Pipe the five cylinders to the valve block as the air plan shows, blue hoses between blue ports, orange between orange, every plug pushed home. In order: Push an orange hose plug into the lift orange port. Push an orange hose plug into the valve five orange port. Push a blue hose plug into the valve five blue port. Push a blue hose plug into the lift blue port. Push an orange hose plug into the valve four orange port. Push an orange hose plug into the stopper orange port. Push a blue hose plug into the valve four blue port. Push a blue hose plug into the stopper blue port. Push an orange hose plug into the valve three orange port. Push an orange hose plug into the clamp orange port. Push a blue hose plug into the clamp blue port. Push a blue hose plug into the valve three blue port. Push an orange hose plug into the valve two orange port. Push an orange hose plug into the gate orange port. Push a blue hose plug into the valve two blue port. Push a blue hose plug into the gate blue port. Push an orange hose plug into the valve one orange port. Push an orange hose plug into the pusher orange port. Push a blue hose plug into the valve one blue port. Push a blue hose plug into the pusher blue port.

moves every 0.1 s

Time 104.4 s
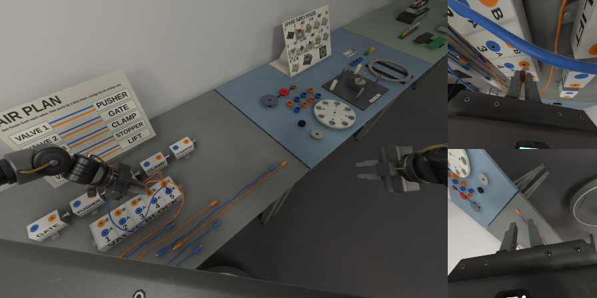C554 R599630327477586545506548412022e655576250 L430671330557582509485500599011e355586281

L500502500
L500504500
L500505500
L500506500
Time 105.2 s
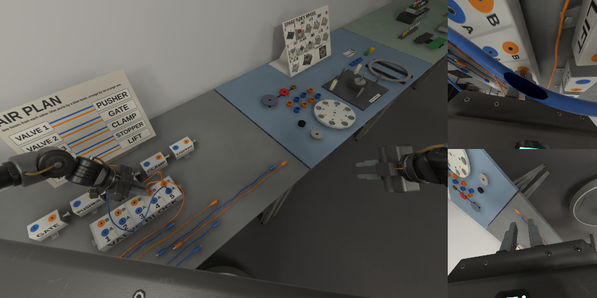C554 R599630327477586546506548412022e655576251 L430675330557581509485500599011e356588281

L500508500
L500510500
L500511500
L500511500e503503504
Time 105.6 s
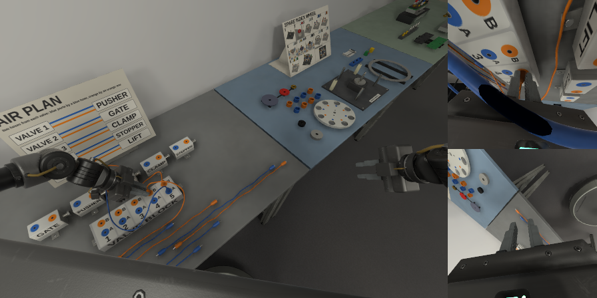C554 R599630327477586546506548412022e654576251 L430676330558581509485500599011e357589281

L499512500
L499500500500500501500
hold
hold
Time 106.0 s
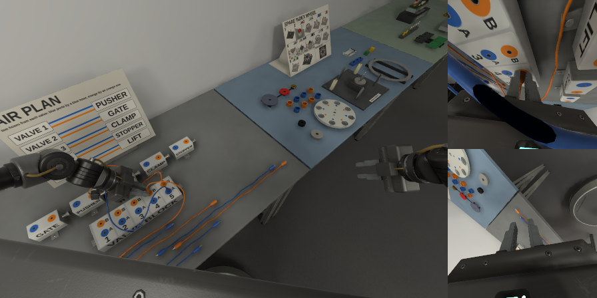C554 R599630327477586545506548412022e655576250 L430676329558581509485500599011e356588281

hold
hold
hold
L499498500
